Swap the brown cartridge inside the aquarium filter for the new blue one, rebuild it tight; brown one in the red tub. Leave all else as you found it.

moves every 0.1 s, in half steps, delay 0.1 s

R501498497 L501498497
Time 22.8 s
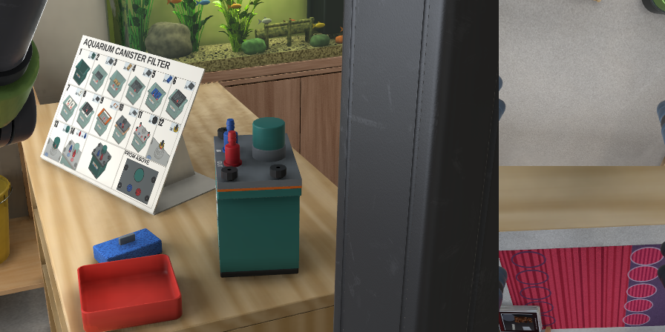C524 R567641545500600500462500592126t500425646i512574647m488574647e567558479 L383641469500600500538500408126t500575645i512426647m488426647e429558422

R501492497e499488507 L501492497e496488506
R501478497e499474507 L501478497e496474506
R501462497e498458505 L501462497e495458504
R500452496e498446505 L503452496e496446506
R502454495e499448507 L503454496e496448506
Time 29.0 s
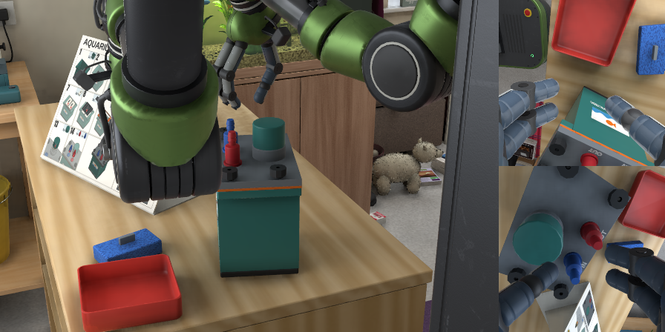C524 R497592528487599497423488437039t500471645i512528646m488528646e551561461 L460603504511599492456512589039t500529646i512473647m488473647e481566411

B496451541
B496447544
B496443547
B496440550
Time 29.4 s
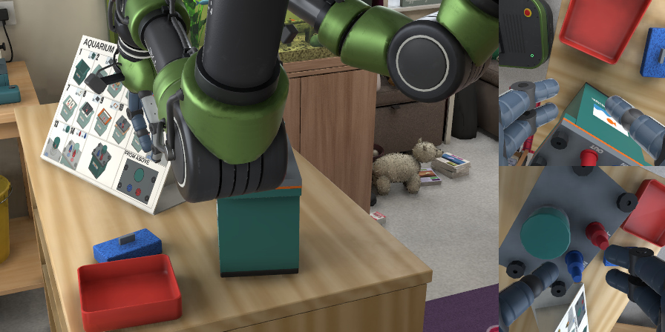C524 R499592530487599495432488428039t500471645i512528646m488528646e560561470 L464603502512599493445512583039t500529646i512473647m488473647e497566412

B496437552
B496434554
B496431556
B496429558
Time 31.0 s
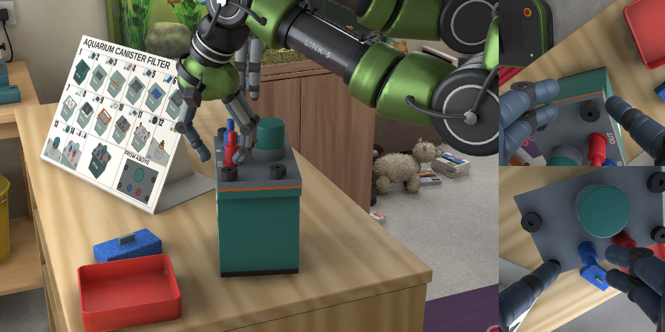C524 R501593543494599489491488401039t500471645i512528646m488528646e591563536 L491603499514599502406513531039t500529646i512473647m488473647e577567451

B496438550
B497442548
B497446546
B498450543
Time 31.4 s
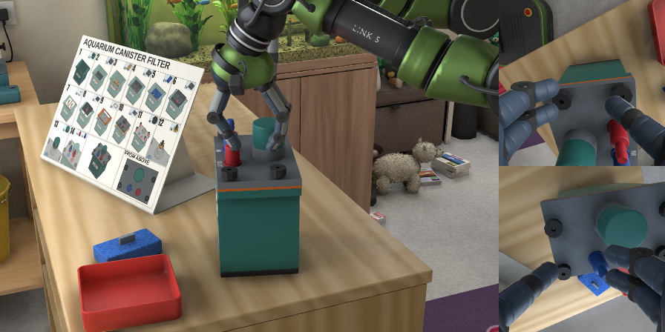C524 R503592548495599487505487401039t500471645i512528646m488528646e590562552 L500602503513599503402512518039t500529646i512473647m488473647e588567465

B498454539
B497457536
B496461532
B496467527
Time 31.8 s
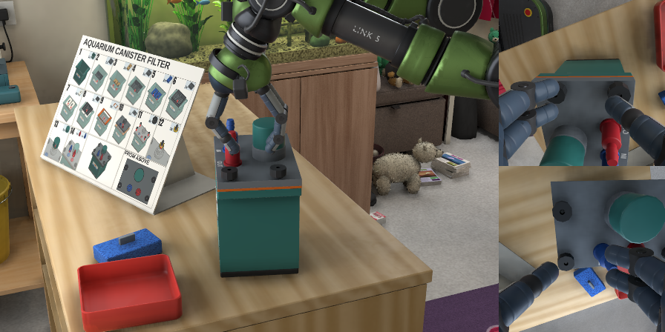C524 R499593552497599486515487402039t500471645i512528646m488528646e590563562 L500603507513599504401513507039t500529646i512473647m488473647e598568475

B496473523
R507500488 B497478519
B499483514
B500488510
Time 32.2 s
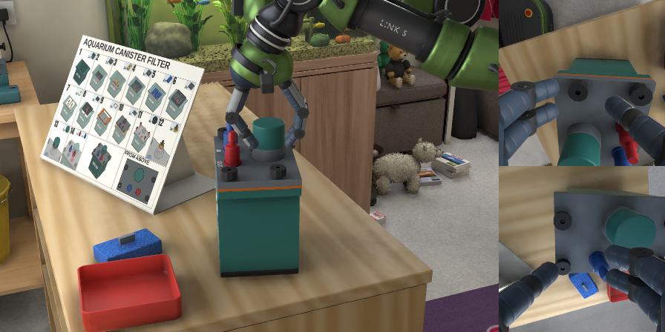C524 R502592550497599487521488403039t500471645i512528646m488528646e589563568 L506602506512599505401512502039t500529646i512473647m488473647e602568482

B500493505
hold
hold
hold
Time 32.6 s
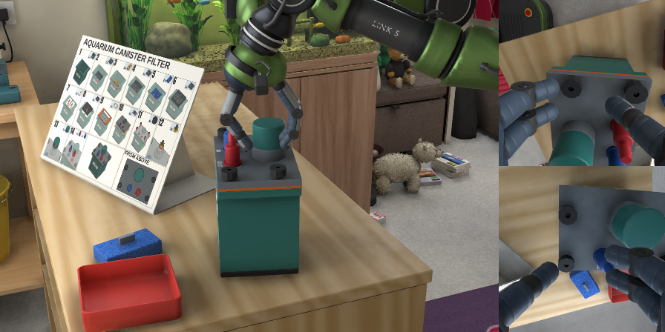C524 R500593552498599486522487403039t500471645i512528646m488528646e589563569 L504603507513599505401513501039t500529646i512473647m488473647e602568483

hold
hold
hold
hold
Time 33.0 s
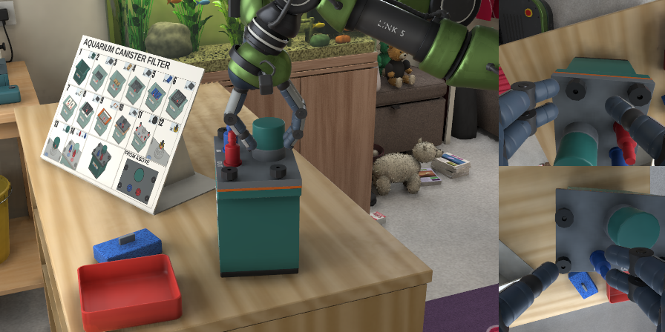C524 R501592551498599487522487403039t500471645i512528646m488528646e589563569 L505603506512599506401512501039t500529646i512473647m488473647e603568483

hold
hold
hold
hold
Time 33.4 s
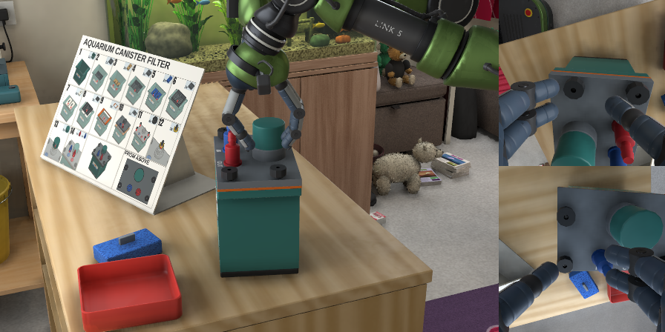C524 R501592551498599486522487403039t500471645i512528646m488528646e589563569 L505603507512599505401512501039t500529646i512473647m488473647e603568483

hold
hold
R508520507499504503500 L507504505500502500500
R512540512499510507500 L511506510500504500500
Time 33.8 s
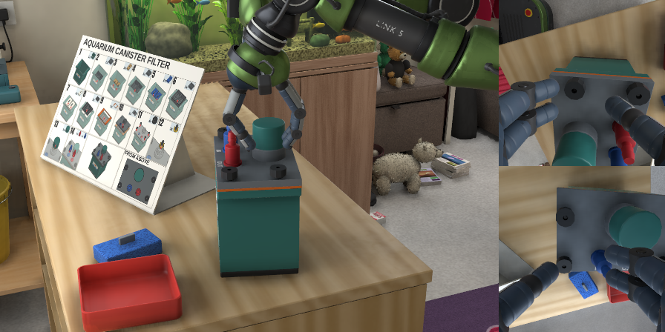C524 R501593551497599486522487403039t500471645i512528646m488528646e589563569 L505603507512599505401512501039t500529646i512473647m488473647e603568483

R521556516498518505500 L516510515
R525558515500524504500 L516510515500506500500
R527552514500526500500 L514510515
R525542510501526497500 L511510514500506500500
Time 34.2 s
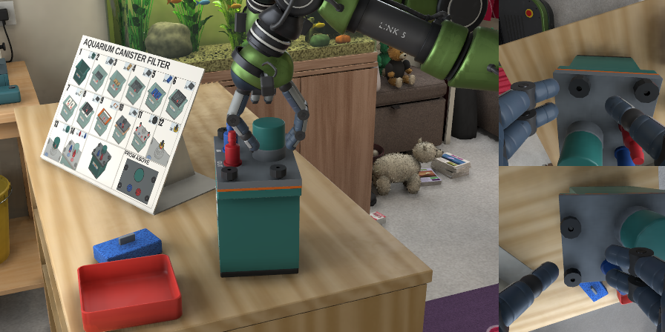C524 R504601554493599486511487401039t500471645i512528646m488528646e594566572 L507604509513599505401512504039t500529646i512473647m488473647e604569483

R521530507500522496500 L511510513
R518522505500518496500 L510508511
L508506507500502500500
R508508503501506497500
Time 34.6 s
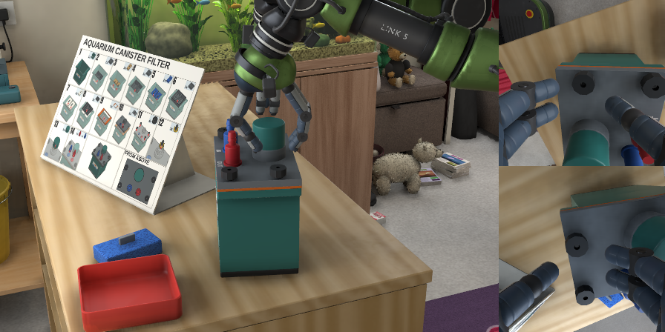C524 R507605555494599487500487401039t500471645i512528646m488528646e595567572 L508605510513599505401513505039t500529646i512473647m488473647e605569484

hold
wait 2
R504500498
hold
L504502500
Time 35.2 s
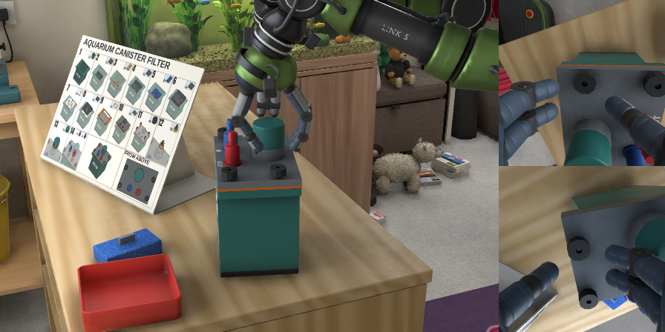C524 R507606555495599487499487401039t500471645i512528646m488528646e595567572 L508605511513599505401513506039t500529646i512473647m488473647e605569484

R505502497
hold
hold
hold
hold
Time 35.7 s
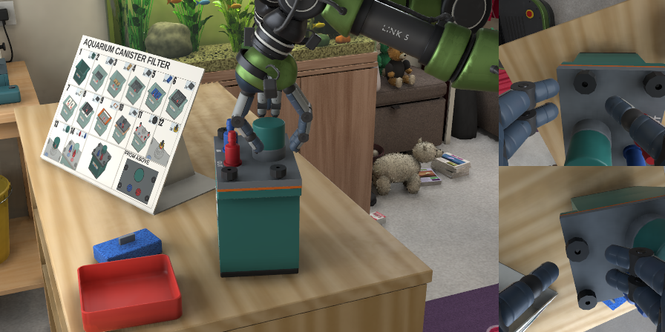C524 R507606554495599487499487401039t500471645i512528646m488528646e595567572 L508605510513599505401513506039t500529646i512473647m488473647e605569484

R499500498 L502502499
R495500498 L497502499 B497501498
R488500494500498500500 L491502495500498500500 B494502496
R482500491 L486502494 B490503494
R477500489501496502500 L481500489501496502500 B488503493
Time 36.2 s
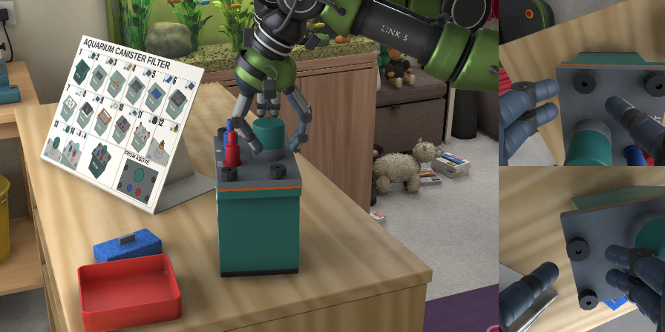C524 R507606555495599487498487401039t500471645i512528646m488528646e596566571 L509606511513599505401513506039t500529646i512473647m488473647e606569484

R471500485501496502500 L476500487501496502500 B487504492
R466500485501496502500 L473500486501496502500 B486504491
R464500484500496500500 L470502488500496500500 B486504491
R464502486500496500500 L472502487498496501500 B487504492
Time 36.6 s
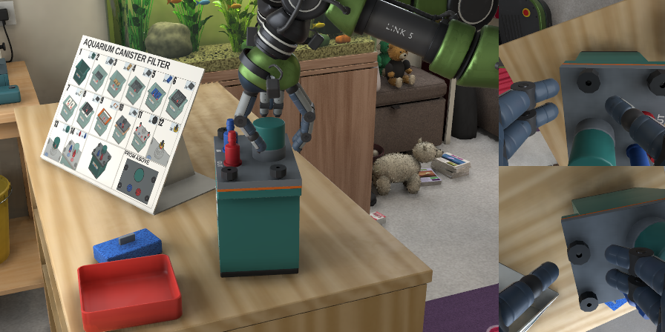C524 R508606555495599488498488401039t500471645i512528646m488528646e598563570 L510606511513599505401512507039t500529646i512473647m488473647e607567484

R471500490498496501500 L475500490498496501500 B489504493
R476500492 L481500489 B492503495
R486500494 L488502493500498500500 B495501497
R492500497501498502500
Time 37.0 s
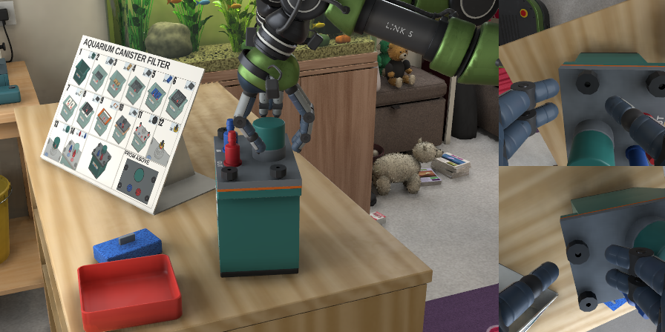C524 R508606554495599487498487401039t500471645i512528646m488528646e598560568 L509605510513599505401512506039t500529646i512473647m488473647e606566483

L498502501
hold
hold
hold
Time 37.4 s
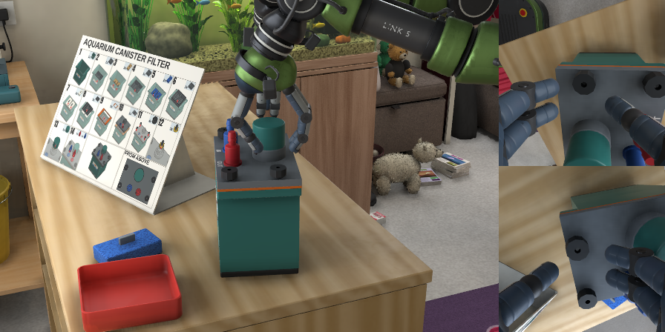C524 R507606555495599487499487401039t500471645i512528646m488528646e598560568 L508606511513599505401513506039t500529646i512473647m488473647e606566484

R509500500 L508500498t500499500i500501500m500501500
R509514500500502500500t500503500i500498500m500498500 L506514499500502500500t500496499i500503499m500503499
R508530503500504500500t500514496i500490498m500490498 L507532501500504500500t500487497i500509498m500509498
R505542502500506500500t500503500i500498500m500498500 L505546502500506500500t500495499i500504499m500504499
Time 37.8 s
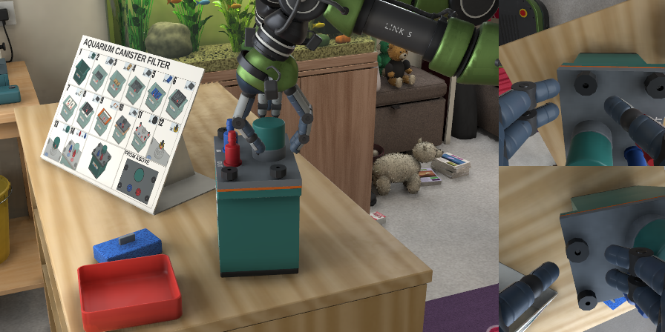C524 R507607554494599487498487401034t500475645i512526646m488526646e598561568 L509607510513599505401513507032t500525645i512475646m488475646e607566483

R504544503t500515495i500488497m500488497 L504548503t500488496i500510498m500510498
R503540501t500494502i500503501m500503501 L504542503t500506502i500497502m500497502
R505532502 L504534503t500506502
R505520502i500506502m500506502 Li500494502m500494502
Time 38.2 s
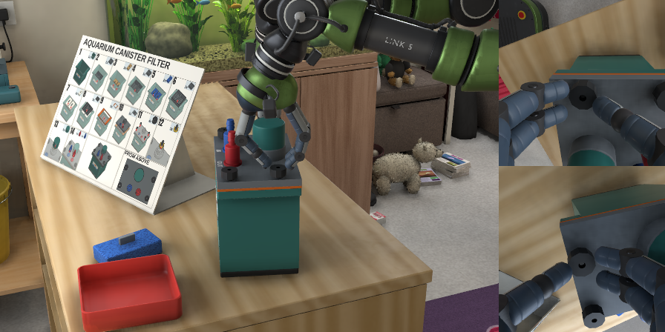C524 R507614555494599487496487401027t500478644i512522646m488522646e599561569 L509614511513599505401513509027t500523645i512478646m488478646e608567483

L504512500i500497500m500497500
R504504500
hold
hold
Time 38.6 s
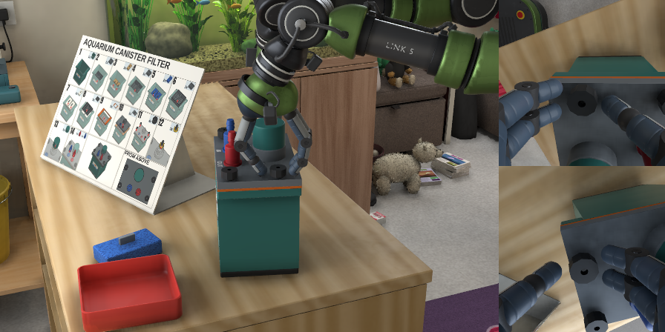C524 R507615555494599487496487401034t500474645i512525646m488525646e599561569 L509615511513599505401513509033t500526645i512475646m488475646e608567483

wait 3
R504500503
hold
hold
R503500501t500508500i500492500m500492500 Lt500495500i500508500m500508500
R503500501500498500500t500504499i500497499m500497499 L504500500500498500500i500510500m500510500
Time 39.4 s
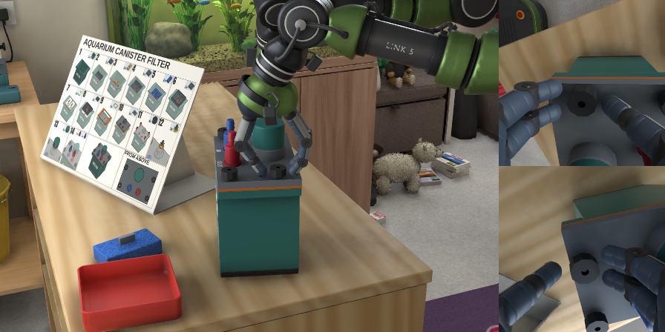C524 R507615555494599487496487401032t500475645i512524647m488524647e599561569 L509615511513599505401513509032t500525646i512476646m488476646e608567483

R503500501500494500500t500518493i500485495m500485495 L504500500500494500500t500495500i500505500m500505500
R503500501500488500500t500504500i500495500m500495500 L504500498500488500500t500495500i500505500m500505500
R503500501501476502500i500498501m500502501 L504500498500476500500t500495500
R503500501501460502500t500504499i500498500m500495499 L504500498500460500500t500491497i500507498m500507498
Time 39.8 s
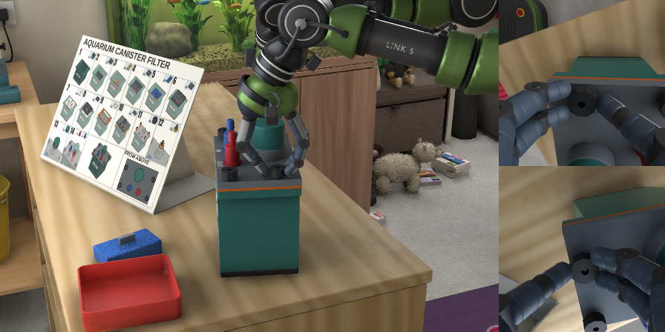C524 R507615555495599487502487401018t500482644i512517646m488519646e599561569 L509615510513599505401513503020t500520646i512483647m488483647e608567483

R500502500501430502500t500522488i500483492m500482492 L505502497500430500500t500480491i500515494m500515494
R499502498500402500500t500535477i500472485m500470485 L507502497500402500500t500475487i500519491m500519491
R499500498500382500500t500534477i500473486m500470485 L507500497498382501500t500478489i500517493m500516493
R498500496499372503500t500535476i500475487m500467483 L507500497497372499500t500477489i500518493m500517493
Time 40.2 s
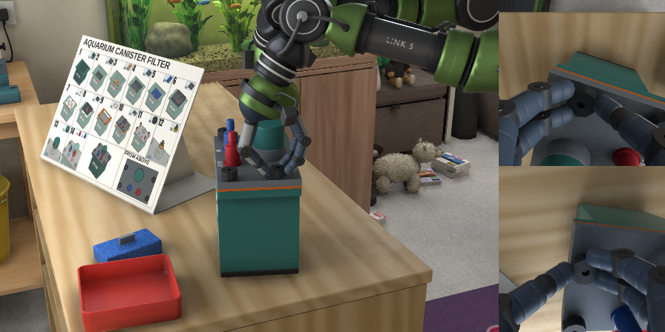C524 R507615556502599486544487411006t500490640i512510643m488517645e603564571 L509615510509599511409513460015t500518644i512486646m488486645e608566485

R498502492500368504500t500529482m500470486 L508498498497368499500t500474487i500520492m500519492
R500504491500366504500i500477488m500470485 L508498498499368498500t500472485i500521491m500520491
R502504490499366503500t500528482i500478488 L510500497498366501500t500472486i500520491
R504504489499374503500 L510500497498374501500t500473486
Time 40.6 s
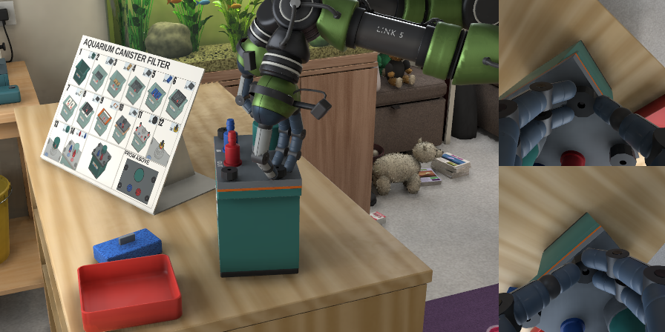C524 R506614556510599490592487463005t500490640i512508643m488516645e607566574 L509615510501599514459513410014t500518644i512487646m488487645e603564488

R506506488499408503500t500527484i500481489m500473487 L510498497497408499500
R506506490t500525485i500482490m500474487 L509498496497446499500
R509506491498478501500t500524486i500483490m500475488
Rt500523487i500484491m500476489 Lt500474487m500520491
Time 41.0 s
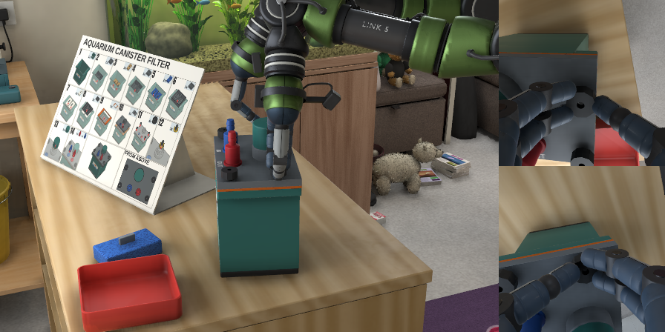C524 R506614556512599495599488502005t500490640i512508643m488516645e607566575 L509615510495599512498512401014t500517644i512487646m488486646e600562490

hold
Rt500522488i500485492
Rm500477490
R508498498500500500500 L507498497500500500500
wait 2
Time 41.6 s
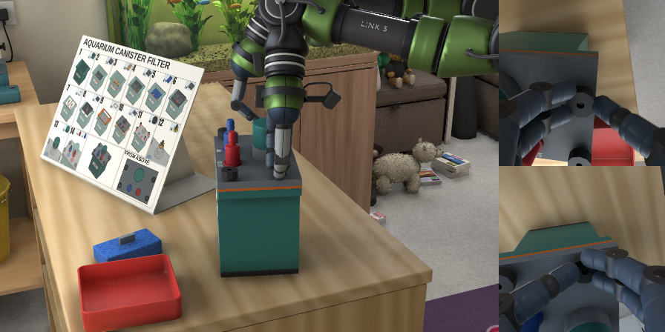C524 R506614556512599494599489503005t500489641i512508644m488516645e607566575 L509615510495599512499512401014t500517644i512486646m488486646e600562490

R507498497 Lt500475488
R508498498
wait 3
R509502496500502500500t500522488i500486492m500478489 L507498497500504500500t500482493i500514494m500515494
R510506493500506500500t500513494i500494496m500486494 L505498497500508500500t500495499i500504499m500505499
R510508493499518498500t500496502i500508501m500500499 L505500497500520500500t500501500i500499500m500499500
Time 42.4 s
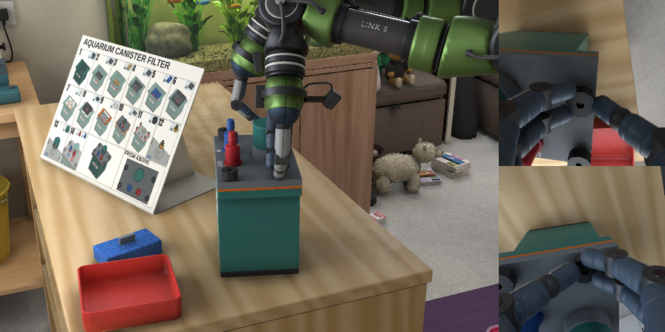C524 R506614556511599494599489503005t500489641i512508644m488516646e608567575 L509615510495599512498512401014t500518644i512486646m488486646e600562490

R510508493499536498500t500486505i500516503m500509501 L505500497500538500500t500502500i500498500m500498500
R511508495500568496500t500483505i500519503m500510501 L504500498502570499500t500503499i500497499m500497499
R508508498501600497500t500481505i500513503m500510502 L501500497502600499500t500504500i500495500m500495500
R504506500501622497500t500486503i500506501m500505501 L497502499500624500500t500507500i500492500m500492500
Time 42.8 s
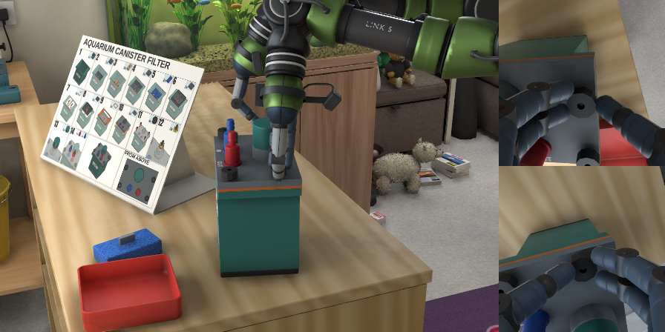C524 R507615555511599491597488481028t500477645i512522646m488523646e608566574 L510615510498599514476513404021t500521644i512484646m488482646e602563489

R502500504500632500500t500497500i500501500m500501500 L497502499499634503500i500493501m500492500
R505500502500636500500t500502499 L498500501499636503500t500502501m500495501
R508500503502636499500t500505499 L501500502499636503500i500497500m500498500
R507500501503636501500 L501500502501636502500t500499501
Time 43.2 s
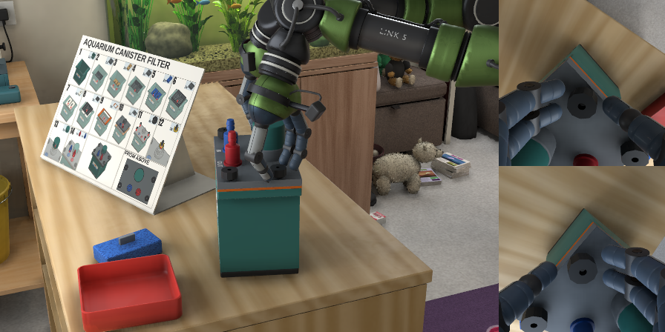C524 R507615555504599485561486422036t500471646i512525646m488525646e604565571 L509615510509599512418514444034t500526645i512476647m488475647e607566485

R507500501504630498500 L501500502502628504500i500499500
R505500502504594500500 L498500501502594504500
R504498503502554499500 L500500500t500501500
R501496502
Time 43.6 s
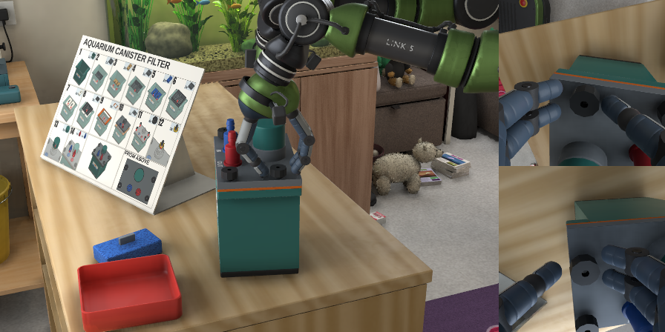C524 R508615555495599487505487401034t500474645i512525646m488525646e600562569 L509615511513599505401513500033t500526646i512475646m488475646e608567483

L505500502501506502500
hold
hold
hold
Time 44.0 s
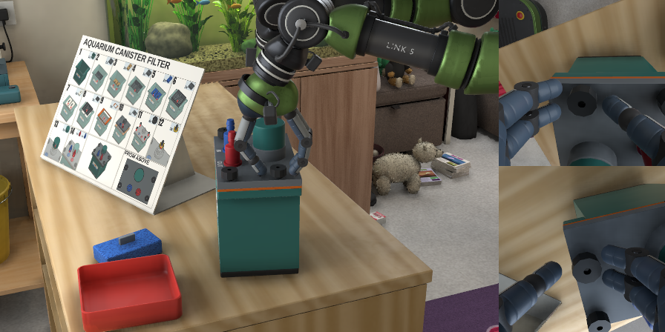C524 R507615556494599487496487401034t500474645i512525646m488525646e599561569 L509615511513599505401512509034t500526646i512475646m488475646e608567483

hold
hold
R502500499
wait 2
R504500498
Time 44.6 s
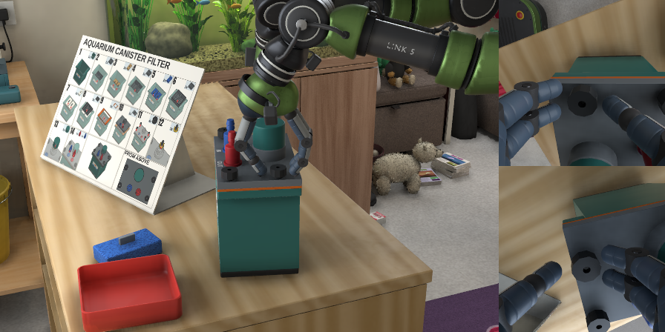C524 R507615555494599487496487401034t500474645i512525646m488525646e599561569 L509615511513599505401512509034t500526646i512475646m488475646e608567483

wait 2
Rt500505500i500492500m500492500 L502502499t500491500i500508500m500508500
R502500499500498500500i500490500m500490500 L502502499500498500500t500495498i500503499m500503499
R503502501500494500500t500505500i500495500m500495500 L502502499500494500500t500481493i500514496m500514496
R503502501501488502500t500505500i500495500 L503502501500488500500t500495500i500505500m500505500
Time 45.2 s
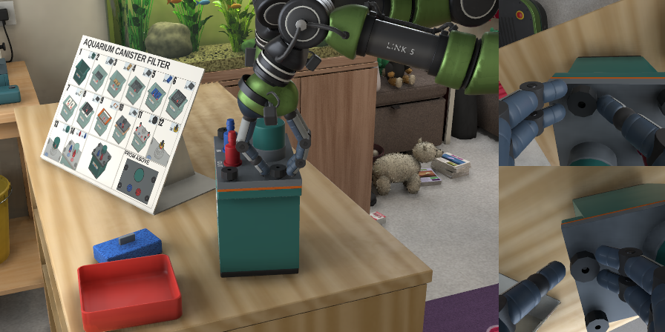C524 R507615555495599487497487401023t500479645i512518647m488519647e599561569 L509615511513599505401512508022t500519644i512481645m488480645e608567483

R503502501501476502500t500505500i500499500m500501500 L503502501500476500500t500503501i500502501m500502501
R504500500501460502500t500504499i500496499m500496499 L504500500500460500500t500496499i500502500m500502500
R504500500500430500500t500513494i500488496m500487496 L506502499500430500500t500478489i500516493m500516493
R502502499500402500500t500522489i500480492m500480492 L505502497499402498500t500471484i500521490m500521490
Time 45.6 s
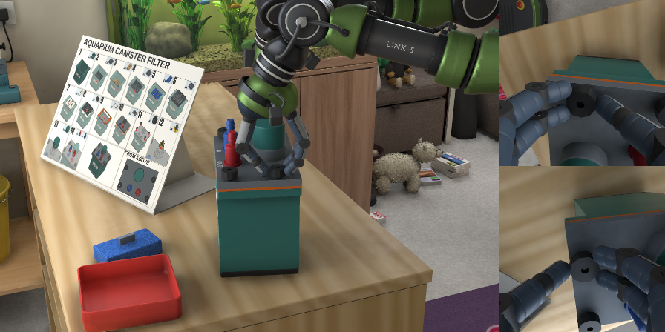C524 R507615555496599487511487401019t500482645i512517647m488518647e600562569 L509615510512599507401512494019t500519644i512483646m488483646e608567483

R499500498501380502500i500483493m500482493 L505502497499380498500t500476488i500517493m500516493
R501500497501372502500t500520490 L507500497497372499500t500474486i500519491m500519492
R501500497499368503500t500522489i500484493m500482493 L508498498498368501500t500471484i500522490m500522490
R502500495499368503500t500524488i500482492m500480492 L509498500498368501500t500468480i500526487m500525488
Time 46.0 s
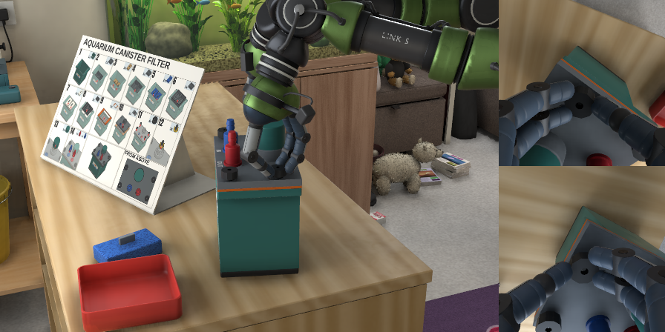C524 R506615555506599487573487433014t500483644i512514646m488516646e605565572 L509616510506599514429514431014t500516643i512485645m488485645e606565486

R502498495499368503500t500525487m500480491 L509498500498366501500t500465477i500528485m500528486
R502498495500374504500 L509498500497374499500
R503498496500408504500 L509498500497406499500i500528485
hold
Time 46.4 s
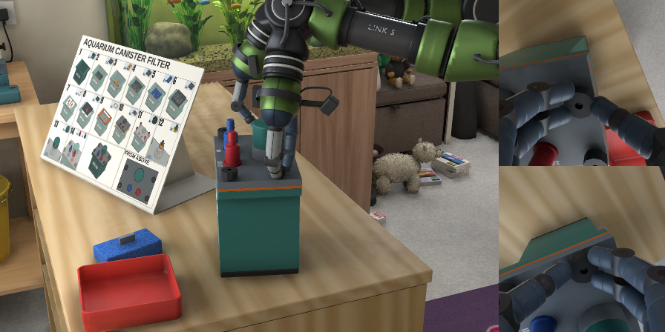C524 R506615555512599494599487494014t500484644i512514646m488515646e607566575 L509616510496599514489513402013t500515642i512486645m488485645e601562489

hold
R505500497498494501500t500522489i500483493m500482493 L504496500
Rt500517493i500488495m500487495
hold
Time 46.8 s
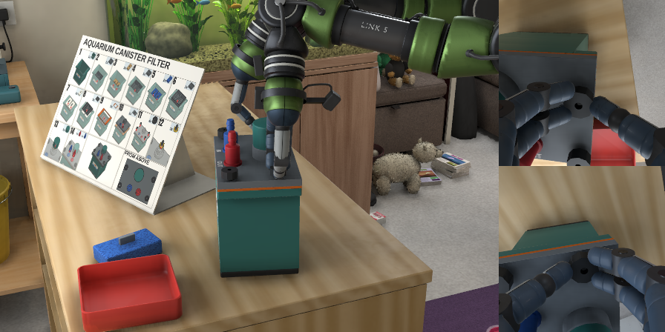C524 R506615555512599495599488503014t500484644i512514646m488515646e607566575 L509616510495599513498513401013t500515642i512486645m488485645e600562490

Rt500518492i500487494m500485494
Rt500510496i500493497m500492497 Lt500481491i500515494m500515494
R505498497500502500500t500501500i500499500m500499500 L504498500500502500500t500499500i500501500m500501500
R505498497500512500500t500499500i500501500m500501500 L504498500500512500500t500501500i500499500m500499500
R504500498500524500500t500498500i500503500m500503500 L504500498498526501500t500502500i500498500m500497500
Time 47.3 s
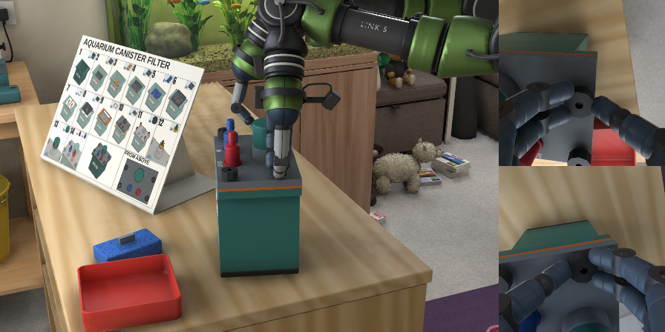C524 R506615555512599494599488501017t500481645i512515646m488516646e607566575 L509615510495599513497513401017t500518643i512484645m488484645e600561490

R504500500500552500500t500497500i500504500m500504500 L502500499500552500500t500502500i500497500m500496500
R504500500500584500500t500494500i500509500m500507500 L500500500500584500500
R505500502502612499500t500493500i500509500m500507500 L498500501500612500500t500502500i500498500
R505500502502628499500i500506500 L498502501501628502500t500501499
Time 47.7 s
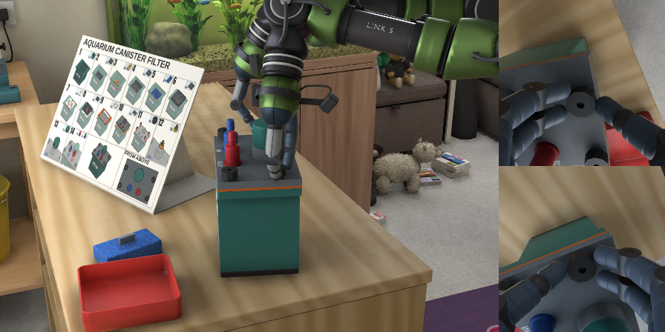C524 R506615555510599490595487473027t500477645i512520646m488521646e607566574 L509615510500599514468513406021t500520643i512482645m488481645e601563489

R506500504502634499500t500498501 L498502501501634502500
R506502504502636499500i500501501 L501502502502634504500
R506500504503636501500m500500501 L501500502500636504500t500501501i500497500m500498500
R505500502503636501500 L501500502500636504500t500503502i500496501m500496501
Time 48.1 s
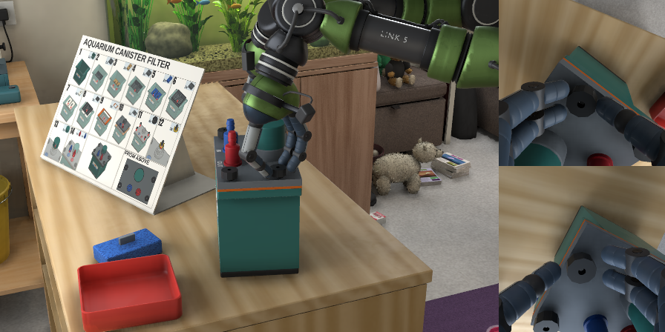C524 R507615555501599485545486412034t500473646i512525647m488525646e603564571 L509616511511599510409514460023t500521642i512481645m488480645e607566485

R505500502503614501500 L501500502500614504500
R504500503502574499500 L500500500502574504500
Lt500502501i500498500
Lt500502501i500498500m500499500
